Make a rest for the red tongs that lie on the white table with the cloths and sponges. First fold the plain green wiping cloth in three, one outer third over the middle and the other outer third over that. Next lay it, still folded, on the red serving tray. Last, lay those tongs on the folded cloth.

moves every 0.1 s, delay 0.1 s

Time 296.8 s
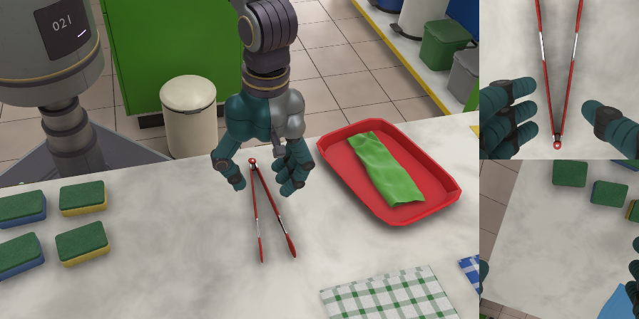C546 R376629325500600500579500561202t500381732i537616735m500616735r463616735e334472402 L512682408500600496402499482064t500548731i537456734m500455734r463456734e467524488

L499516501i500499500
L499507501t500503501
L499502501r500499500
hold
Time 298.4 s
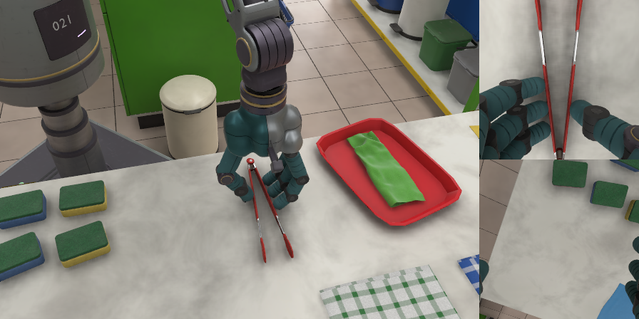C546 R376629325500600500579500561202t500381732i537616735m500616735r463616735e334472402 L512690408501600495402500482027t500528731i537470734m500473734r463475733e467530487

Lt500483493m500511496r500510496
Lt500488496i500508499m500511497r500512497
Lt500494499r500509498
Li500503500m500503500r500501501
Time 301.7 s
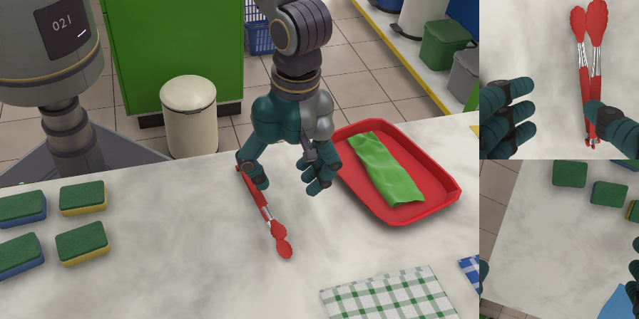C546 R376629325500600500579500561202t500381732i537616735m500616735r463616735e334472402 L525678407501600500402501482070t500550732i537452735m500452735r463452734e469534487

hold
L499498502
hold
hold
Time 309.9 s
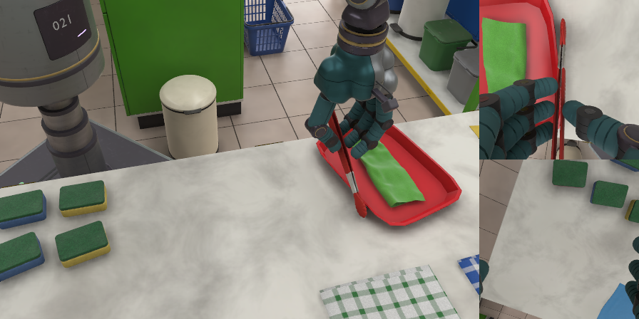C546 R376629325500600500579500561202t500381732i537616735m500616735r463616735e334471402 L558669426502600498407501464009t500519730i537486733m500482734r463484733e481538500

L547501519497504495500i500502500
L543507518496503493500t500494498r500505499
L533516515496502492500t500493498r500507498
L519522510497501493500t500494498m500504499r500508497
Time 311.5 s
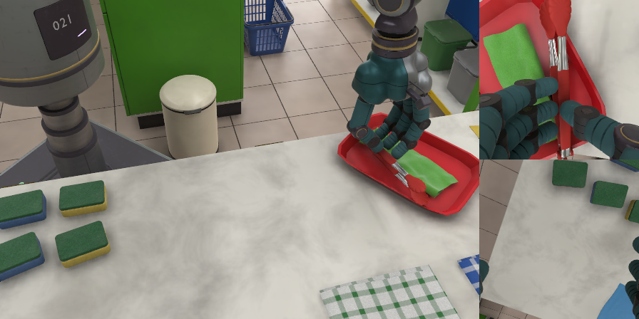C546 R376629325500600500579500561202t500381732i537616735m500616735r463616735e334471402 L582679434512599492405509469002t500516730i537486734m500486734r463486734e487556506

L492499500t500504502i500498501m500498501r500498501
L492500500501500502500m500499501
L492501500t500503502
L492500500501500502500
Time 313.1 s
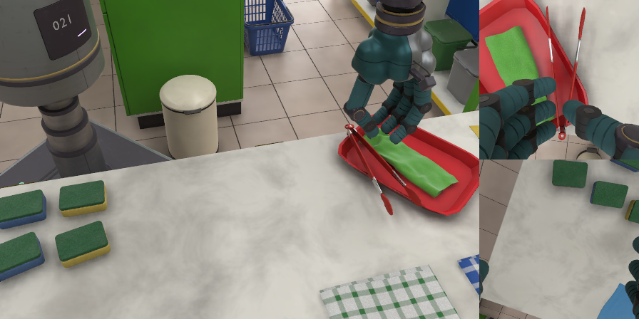C546 R376629325500600500579500561202t500381732i537616735m500616735r463616735e334471402 L577664433508600495405506470008t500520732i537484735m500483735r463483735e486546505

hold
hold
hold
L498498502
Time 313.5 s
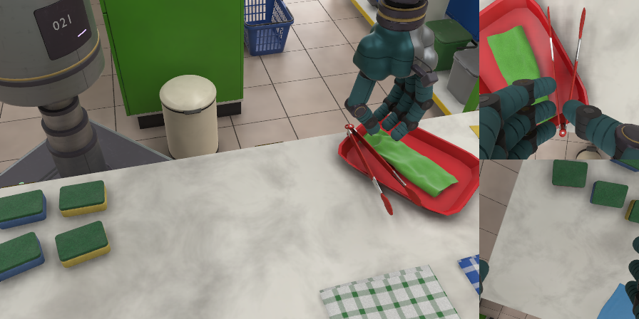C546 R376629325500600500579500561202t500381732i537616735m500616735r463616735e334472402 L578663433507600495405505470008t500520732i537484735m500483735r463483735e486546505

L498500503t500504500i500496500m500496500r500496500
L497507505t500509500i500490500m500490500r500490500
L497514508499499500500t500514500i500485500m500486500r500486500
L496519509499498499500t500517500i500483500m500483500r500483500
L497518509499498499500t500515500i500486500m500486500r500486500
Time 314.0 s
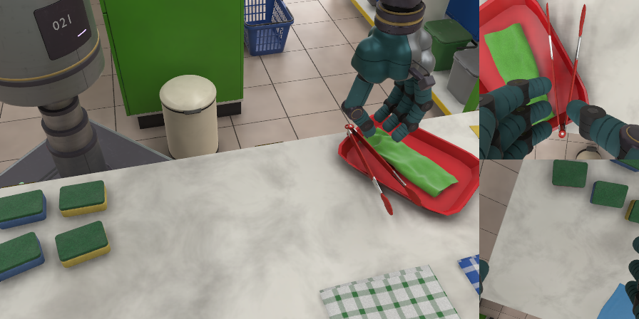C546 R376629325500600500579500561202t500381732i537616735m500616735r463616735e334471402 L577667434507600495405505469025t500528732i537474734m500474735r463474735e486546506

L496518508499498499500
L496518508498498499500i500496500
L496517507
L497513507499499499500e503506506
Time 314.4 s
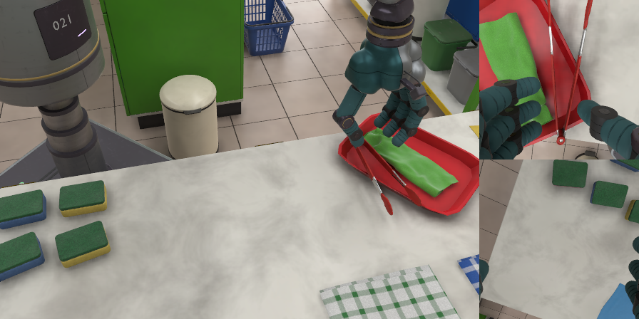C546 R376629325500600500579500561202t500381732i537616735m500616735r463616735e334471402 L576675437508599494406506466053t500542732i537461735m500461735r463461735e487545507

L498506504e502508503
Re503504496 L499501503e501507501
hold
L498500503500500500500
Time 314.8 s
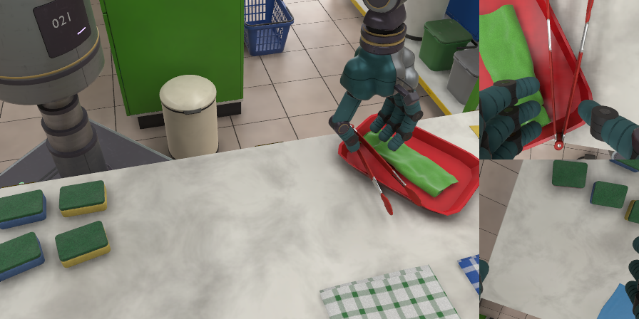C546 R376629325500600500579500561202t500381732i537616735m500616735r463616735e334470402 L576679438510599493406507465054t500543732i537460735m500461735r463461735e488544509

hold
Lt500499500i500501500m500501500r500502500
L499504502r500501500
L499512501t500495499i500503499m500503499r500503499
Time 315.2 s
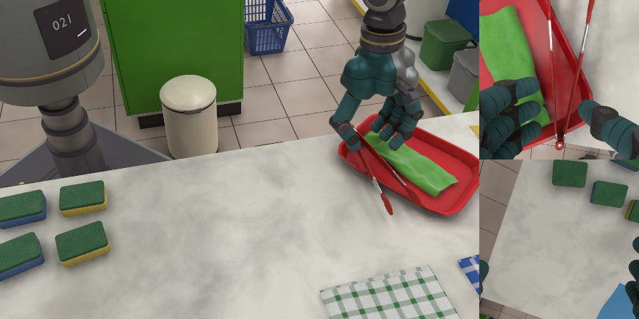C546 R376629325500600500579500561202t500381732i537616735m500616735r463616735e334471402 L576679438510599493406507465054t500542732i537460735m500461735r463461735e488544509

L499515501t500497500i500503500m500503500r500502500
L499514501t500496500i500502500m500502500r500503500
L500510500t500500501i500499500m500500501r500500501
L499508501i500501500m500501500
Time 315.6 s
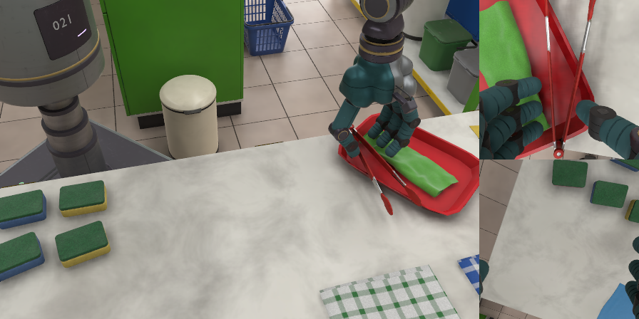C546 R376629325500600500579500561202t500381732i537616735m500616735r463616735e334471402 L576685438509599493406506465047t500539732i537463734m500463734r463464735e488550508

L499504501i500501500m500501500
Lt500501500r500500499
hold
hold
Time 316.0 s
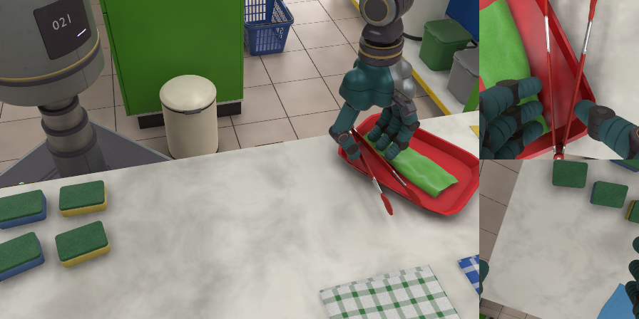C546 R376629325500600500579500561202t500381732i537616735m500616735r463616735e334471402 L576686438509599492406506465046t500538732i537464734m500464735r463463735e488552508

Lt500503501
hold
L497502502
L495501502t500504501
L492501502t500504502
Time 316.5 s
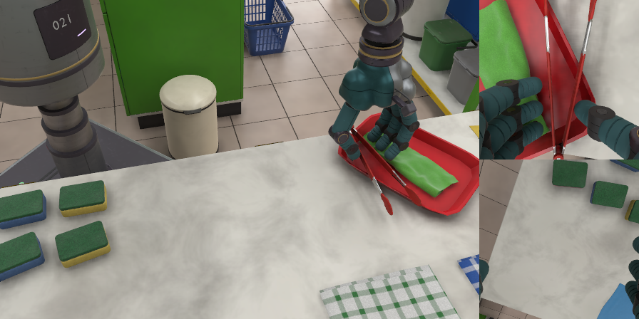C546 R376629325500600500579500561202t500381732i537616735m500616735r463616735e334472402 L576686438509599492406506465045t500537731i537464734m500464735r463463734e488552508

L489501502
L486501502t500505502
L485501502t500506502
L485501502t500506502
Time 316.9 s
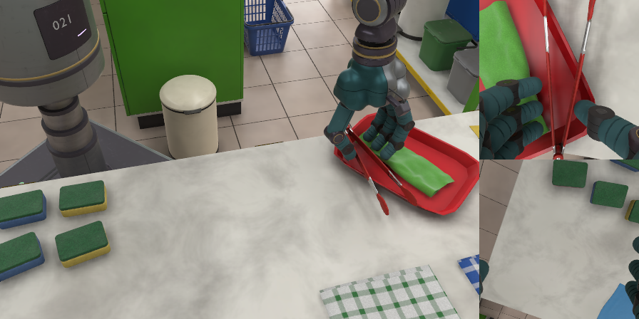C546 R376629325500600500579500561202t500381732i537616735m500616735r463616735e334472402 L572686438510599492407506465045t500537731i537464734m500464735r463463734e488547508

L486501502t500507502
L488502502
L489502502
L492502502t500507501
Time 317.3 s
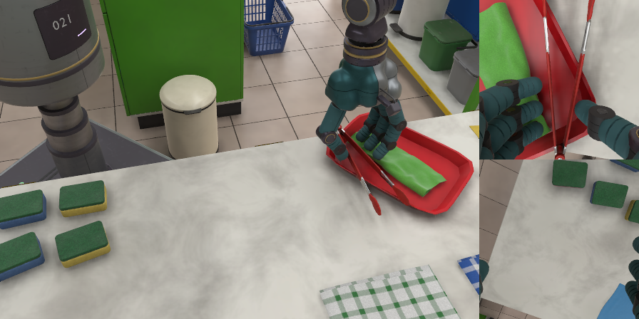C546 R376629325500600500579500561202t500381732i537616735m500616735r463616735e334471402 L568686438510599492407506465046t500538732i537464734m500464735r463463734e488541508

L494502502
hold
L496502503
hold
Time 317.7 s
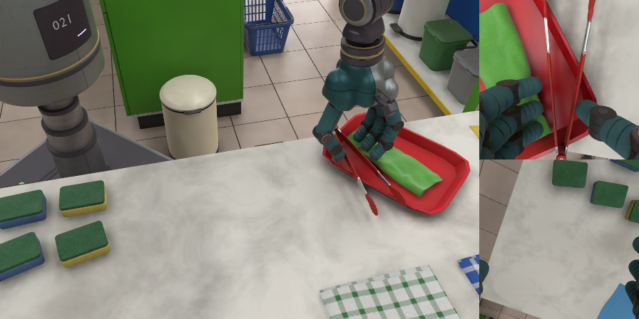C546 R376629325500600500579500561202t500381732i537616735m500616735r463616735e334471402 L567686437510599492406506465047t500539732i537464734m500464735r463463734e487540508

Lt500505502
Lt500504502m500501500
L499502502501500500500t500501500
L500502502502499500500t500497499i500502500m500503499r500502500
L501504502503499501500t500492498i500504499m500505499r500504499
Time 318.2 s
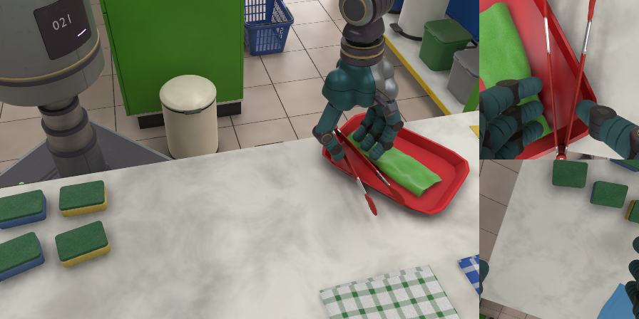C546 R376629325500600500579500561202t500381732i537616735m500616735r463616735e334471402 L567686438509599492407506465046t500539732i537464734m500465735r463463734e487540508

L502504502504498501500t500488497i500506499m500506499r500506499
L502503501504498500500m500505499
L501502501503498500500t500492498i500505499m500505499r500505499
L499502501t500497500i500503500m500503500r500503500
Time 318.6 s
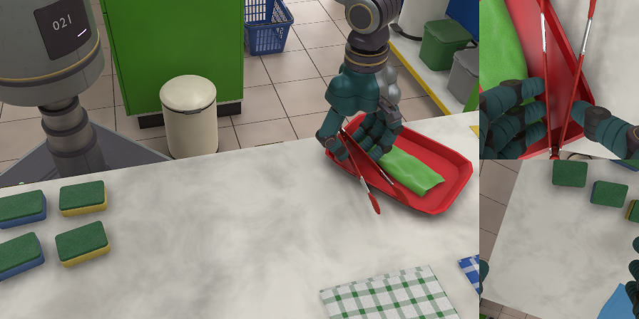C546 R376629325500600500579500561202t500381732i537616735m500616735r463616735e334471402 L568688438507600498408506462031t500529729i537469733m500470734r463470733e486548504

Lt500500501i500502500m500502500r500500501
Lt500501501m500501500
L499500501t500502501i500501500
Lt500503501
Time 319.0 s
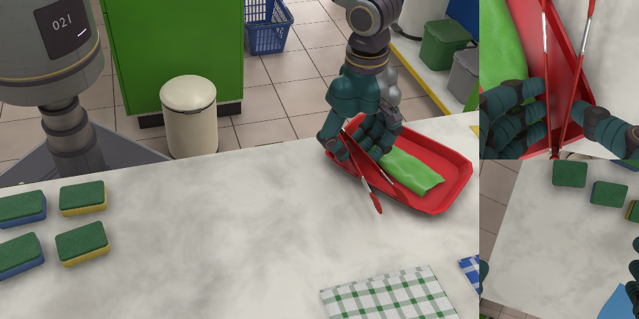C546 R376629325500600500579500561202t500381732i537616735m500616735r463616735e334471402 L568688438507600498408506462030t500530730i537470734m500471734r463470734e486549504

Li500500501m500500501r500499500
hold
Lt500499501i500502500m500502500r500501500
Lt500496500i500504499m500504499r500503500
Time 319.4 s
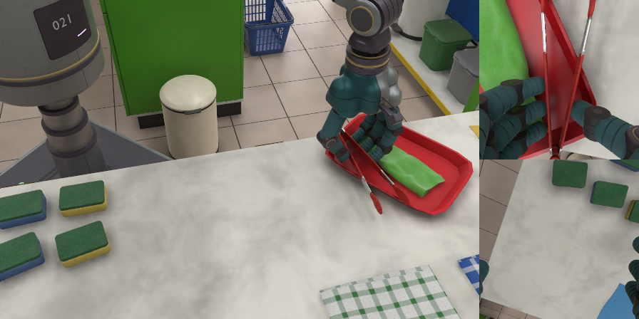C546 R376629325500600500579500561202t500381732i537616735m500616735r463616735e334471402 L568688438507600498408506462032t500530730i537469735m500470735r463469734e486549504

L497501501t500496499r500503499
L497501501t500495499i500506499m500505499r500504500
hold
Li500506499m500505499r500503500
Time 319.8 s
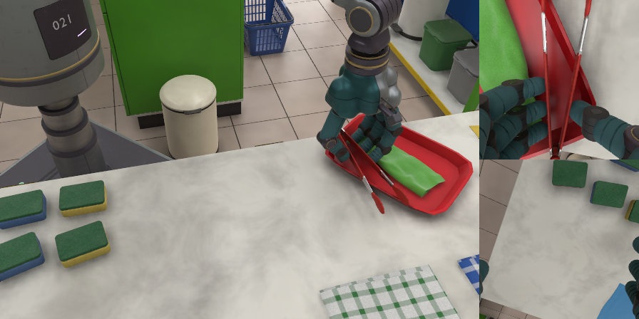C546 R376629325500600500579500561202t500381732i537616735m500616735r463616735e334471402 L568689438508600498408506462027t500528730i537472734m500472734r463472734e486549504

Lt500495499m500505499r500503499
hold
Li500504499
L498497501i500505499r500503499
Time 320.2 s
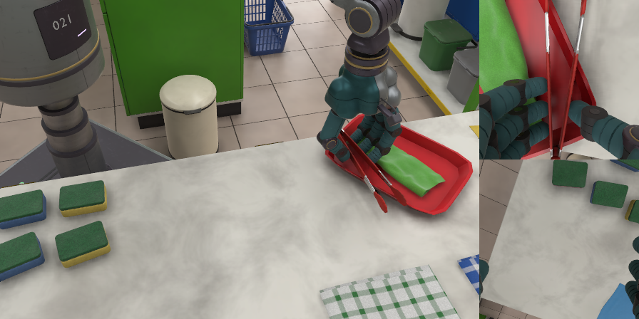C546 R376629325500600500579500561202t500381732i537616735m500616735r463616735e334471402 L568689438508600498408507462024t500526730i537473734m500474734r463474734e485549504

L498490501t500496499
L499484501
L502479502t500495499r500502500
L502482503
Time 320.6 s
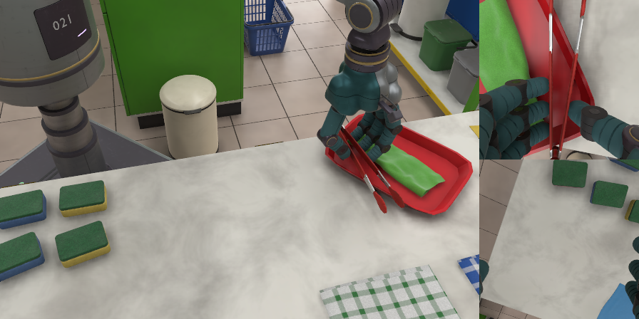C546 R376629325500600500579500561202t500381732i537616735m500616735r463616735e334471402 L568685437508600498408507462023t500526730i537475734m500475734r463475733e485546504

hold
Lt500494498m500504499r500503499
L499498501
Li500503499
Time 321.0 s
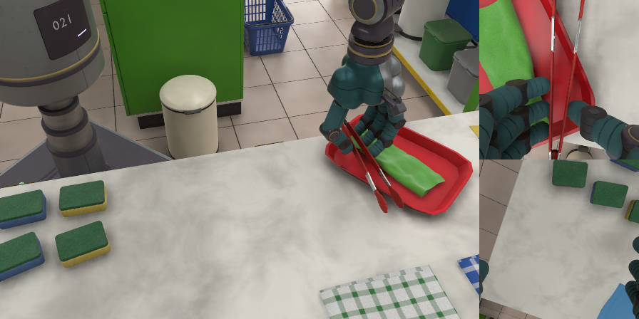C546 R376629325500600500579500561202t500381732i537616735m500616735r463616735e334471402 L568682438508600499408506462022t500526730i537476734m500476734r463475734e486544505

hold
hold
L499498502m500503500
hold
hold
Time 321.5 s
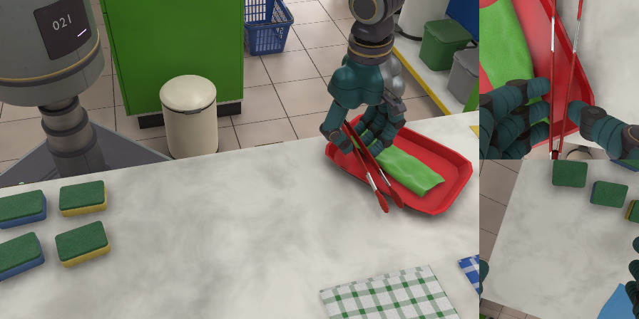C546 R376629325500600500579500561202t500381732i537616735m500616735r463616735e334471402 L568682438508600499408506462021t500525730i537476734m500476734r463475734e485544505

L499504502500501500500
L499510502500502500500
L499514502500503500500
L500512502
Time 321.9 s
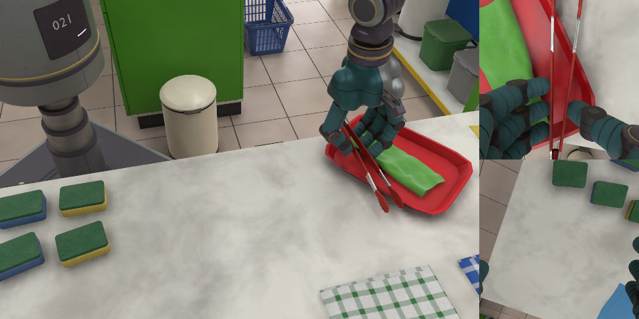C546 R376629325500600500579500561202t500381732i537616735m500616735r463616735e334471402 L568685438507600499407506464021t500525730i537476734m500476735r463475733e486548504

L501509502500502499500t500495499m500502499r500502500
L500507502t500496499
hold
Li500502500m500502500
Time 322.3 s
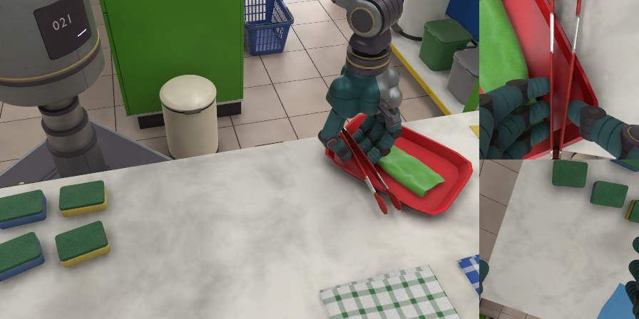C546 R376629325500600500579500561202t500381732i537616735m500616735r463616735e334471402 L568689438508600499406507466020t500525730i537477733m500476734r463476734e486550504

Lt500497499
Lr500501500
Lt500498500i500502500m500501500
Lt500495498i500503499m500503499r500503499
L499499502500500498500t500489496i500506498m500506498r500506498
L498499502500500497500t500487495i500507497m500507497r500506498
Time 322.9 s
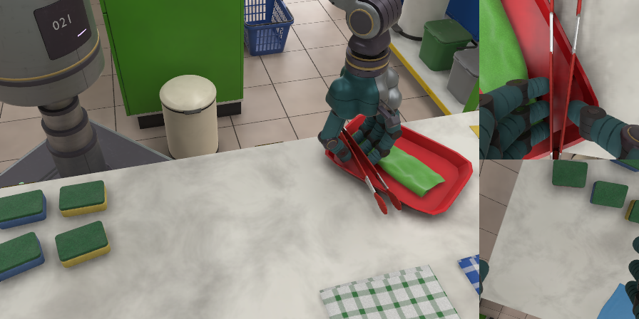C546 R376629325500600500579500561202t500381732i537616735m500616735r463616735e334471402 L568689438508600499406507466020t500524730i537477734m500476735r463476734e486551504

L498499502501500497500i500507498m500507498r500506498
L498498501501500498500r500506499
Lt500494498
Lt500493498i500504499
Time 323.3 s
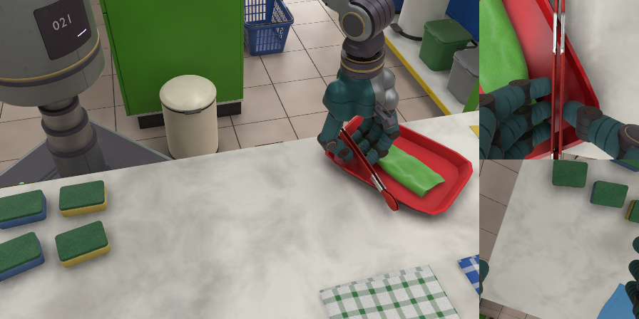C546 R376629325500600500579500561202t500381732i537616735m500616735r463616735e334471402 L568690438512599500406511466011t500519728i537480733m500480734r463479733e484547503

Lt500497500i500502500m500502500r500502500
L499498502t500496499i500503499m500503500r500503499
Li500504499r500504499
Lt500494498m500504499
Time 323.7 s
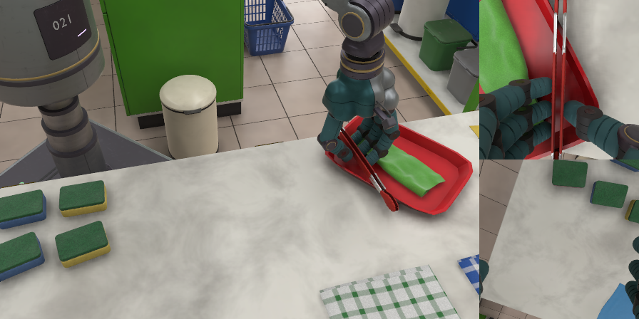C546 R376629325500600500579500561202t500381732i537616735m500616735r463616735e334471402 L568690438512599500406511466012t500520729i537480733m500480734r463479734e484547503

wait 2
L499494502
L499489502499500500500
L500485502t500493498i500504499m500504499r500505499
L500485502498500500500t500492497i500505499m500505499r500506498
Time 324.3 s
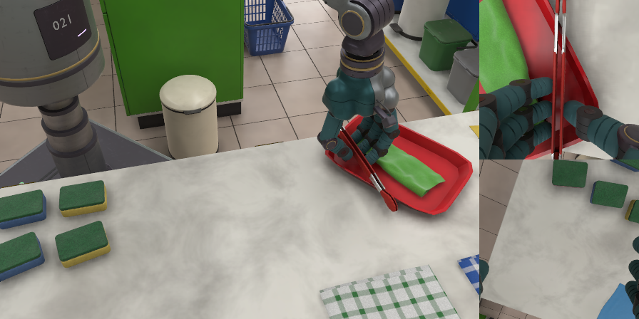C546 R376629325500600500579500561202t500381732i537616735m500616735r463616735e334471402 L568688438512599500406511466011t500519730i537481733m500480734r463480734e484545503

L499486502t500493498i500504499m500504499r500504499
L499487502498500500500i500504499m500505499
Lt500493497i500504498m500506498r500503499
Lt500491497i500505499m500507498r500503499
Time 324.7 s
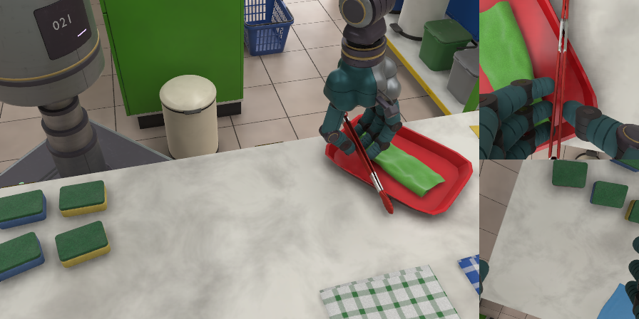C546 R376629325500600500579500561202t500381732i537616735m500616735r463616735e334471402 L568683438512599497407510466010t500518730i537482733m500480735r463483733e485538505

Lt500490496i500506498m500508497r500504499
L500498502r500503499
Lt500490496m500509497r500504499
hold
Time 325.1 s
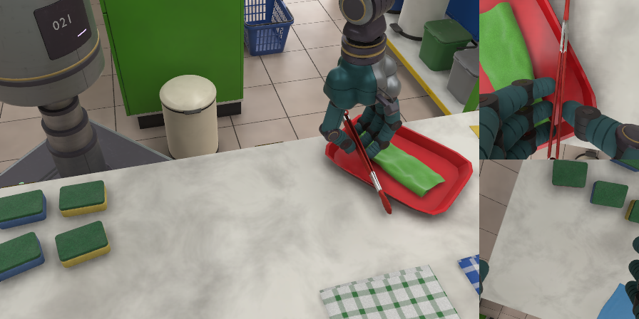C546 R376629325500600500579500561202t500381732i537616735m500616735r463616735e334471402 L568683438512599497406510466008t500517729i537484733m500481735r463484733e485539505

Lt500492497i500504499m500507498r500503499
L500502501502500500500t500497499i500501499m500502499r500501499
L500506501504500501500t500501500i500499500m500499500r500499500
L499510500505500501500t500501500i500498500m500499500r500498500
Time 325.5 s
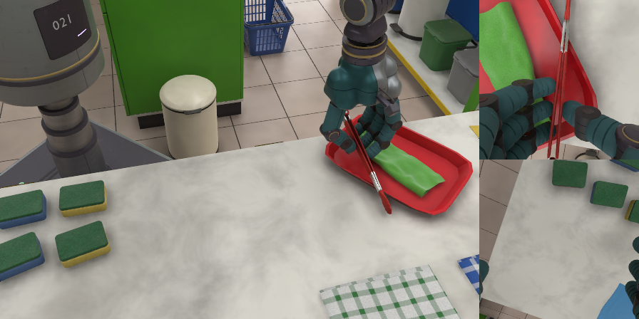C546 R376629325500600500579500561202t500381732i537616735m500616735r463616735e334471402 L568684438512599498406510466009t500518730i537483733m500480735r463483733e485540505

L499510500504500501500t500501500i500498500m500499500r500498500
L499509500504500500500t500501499i500499499m500499499r500498499
L500507501504500500500i500500499m500499499r500499499
L499506501503501500500i500502499
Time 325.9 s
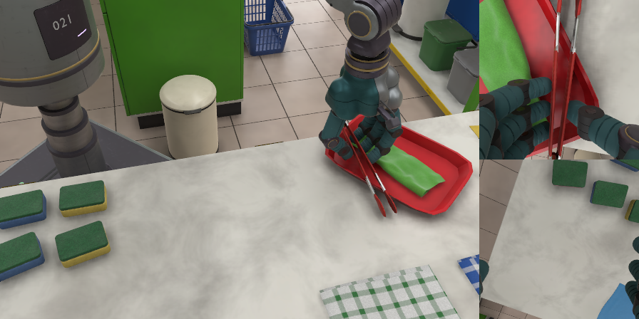C546 R376629325500600500579500561202t500381732i537616735m500616735r463616735e334471402 L568688438510599504406511467018t500523731i537478734m500477735r463479734e483551501

L499505502502501500500
L499503502t500498499m500499500
Li500501500
Lt500499500
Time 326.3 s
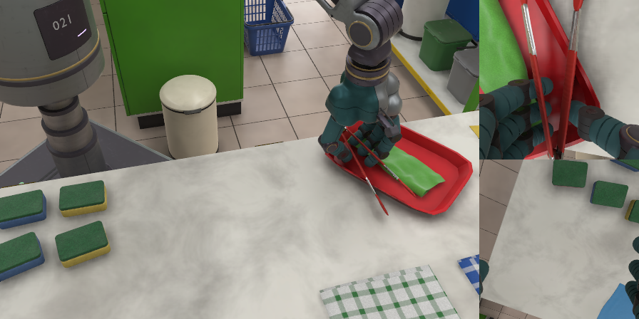C546 R376629325500600500579500561202t500381732i537616735m500616735r463616735e334471402 L569690438509599507406511468017t500522729i537479733m500476734r463479733e482559499

L498498501500500500500
Lt500499500i500501500
L498498502
hold
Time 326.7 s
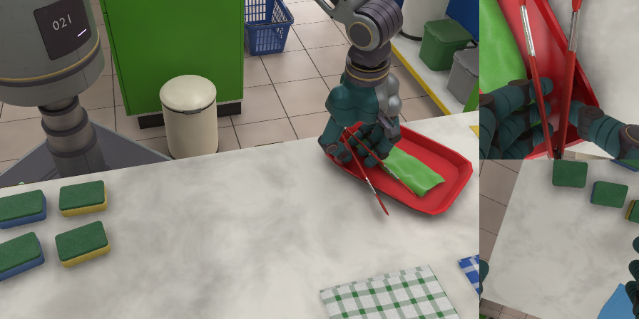C546 R376629325500600500579500561202t500381732i537616735m500616735r463616735e334471402 L568690437509599507406511468017t500521729i537479733m500476734r463479733e482560499

hold
L499497503500502500500
L499497504500505500500
L498497505500507500500
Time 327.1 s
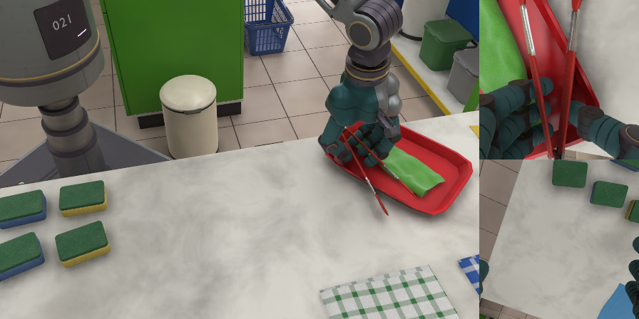C546 R376629325500600500579500561202t500381732i537616735m500616735r463616735e334471402 L568690438509599507406511469017t500521729i537479733m500476734r463479733e482559499

L498497505500508500500
L498497505500509500500
L499496505500509500500
L498497506500508500500
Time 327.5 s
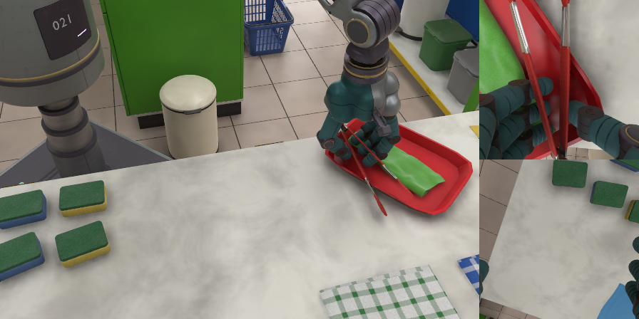C546 R376629325500600500579500561202t500381732i537616735m500616735r463616735e334471402 L568690439510599506403511481017t500521729i537479733m500476734r463479733e483555500

L498497505500508500500
L499496505499508500500
L498497505500508500500
L499497505500506500500
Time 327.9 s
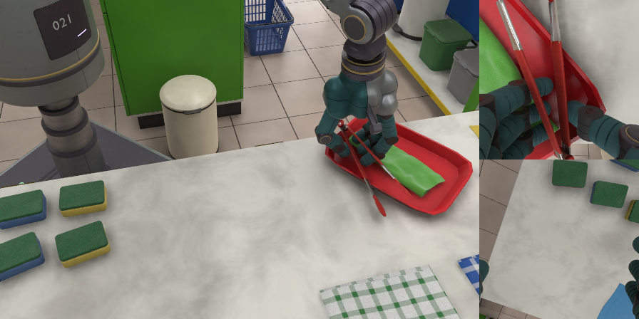C546 R376629325500600500579500561202t500381732i537616735m500616735r463616735e334471402 L568690440511599504401511492017t500521729i537479733m500476734r463479733e484550502

hold
L500498502500501500500
hold
L499498502
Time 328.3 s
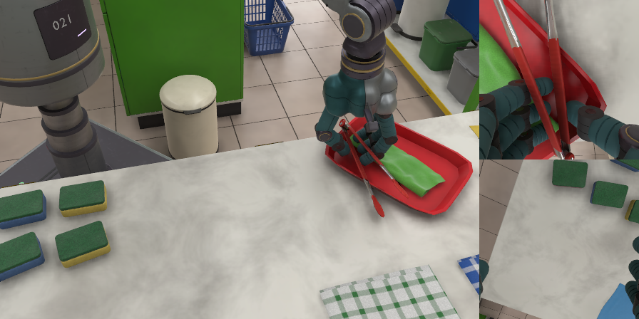C546 R376629325500600500579500561202t500381732i537616735m500616735r463616735e334471402 L568689441511599504401511496017t500521729i537479733m500476734r463479733e484549503

hold
hold
hold
L499498502499502500500
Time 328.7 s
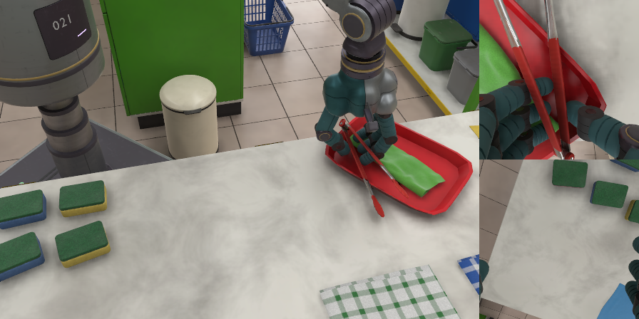C546 R376629325500600500579500561202t500381732i537616735m500616735r463616735e334471402 L568689441511599504401511496017t500521729i537479733m500476734r463479733e484548503

L499498502499505500500
L500498502499507500500
L499498501499507500500
L499497501499506500500
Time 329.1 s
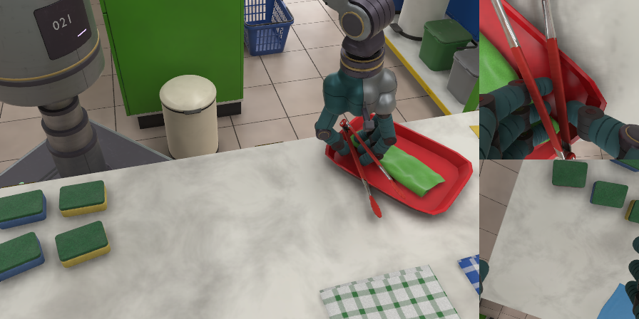C546 R376629325500600500579500561202t500381732i537616735m500616735r463616735e334471402 L568689441511599503401511503017t500521729i537479733m500476734r463479733e485547503

L499497501499506500500
L499497501499506500500
L499498502499506500500
L499499502500504500500
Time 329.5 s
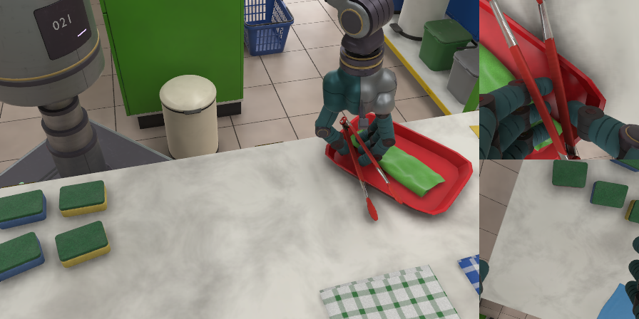C546 R376629325500600500579500561202t500381732i537616735m500616735r463616735e334471402 L568689440512599501401511512017t500521729i537479733m500476734r463479733e486545505

hold
hold
Li500501499
hold
L500498502499499500500t500508501i500493500m500495500r500493501
